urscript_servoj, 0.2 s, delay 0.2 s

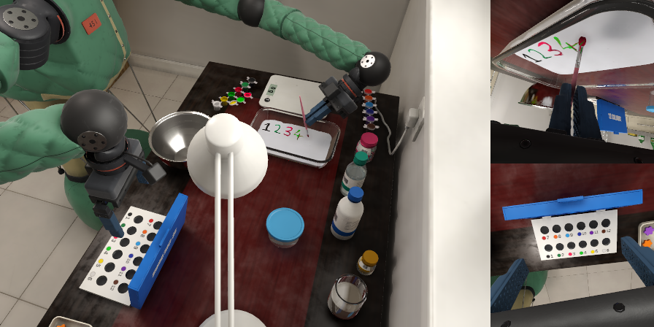R joints 62 93 -44 113 -82 106 -158, 547 -647 234, 0 0 -100, 0 -100 0, 110. L joints 78 1 -70 49 119 -106 85, 848 -197 89, -67 -39 -63, 50 -87 0, 5. Torso joints 480. Camera 839 -979 804, -14 63 -76, 98 21 -1
servoj([1.0890, 1.6243, -0.7700, 1.9725, -1.4249, 1.8496, -2.7636]) # right
rq_move(0) # right
servoj([1.3691, 0.0160, -1.2253, 0.8584, 2.0818, -1.8428, 1.4887]) # left
rq_move(243) # left
set_torso([0.480])

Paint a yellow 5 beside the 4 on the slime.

servoj([1.3805, -0.0111, -1.2251, 0.7934, 2.0733, -1.8613, 1.4564]) # left
rq_move(255) # left
